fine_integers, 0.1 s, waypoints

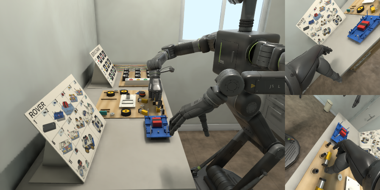R 412 -90 56, 0 0 -100, 17 99 0, 53, tips 15 1 125, 15 94 126, 6 44 74, -10 40 66, -21 39 60. L 430 383 153, 0 0 -100, -91 43 0, 96, tips 15 12 123, 21 -106 124, 4 -106 125, -13 -107 122, -28 -104 102. Base. Camera 720 980 551, -19 -91 -38, -98 20 0
41199,-9020,5566,-2677,-31252,-47,5304,1489,77,12480,1488,9385,12565,628,4376,7421,-987,4003,6637,-2138,3933,5990,42972,38338,15276,16830,-26499,3,9600,1507,1199,12309,2108,-10566,12423,399,-10620,12530,-1253,-10688,12155,-2813,-10442,10219,0,0,0

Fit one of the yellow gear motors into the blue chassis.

41223,-8972,5327,-2610,-31255,-39,4270,1486,675,12478,1481,8966,12621,628,4375,7360,-1024,4093,6580,-2129,3934,5893,42973,38379,15241,16841,-26516,-22,9600,1506,1198,12309,2108,-10566,12423,399,-10620,12530,-1253,-10688,12155,-2813,-10442,10219,14,-14,-4
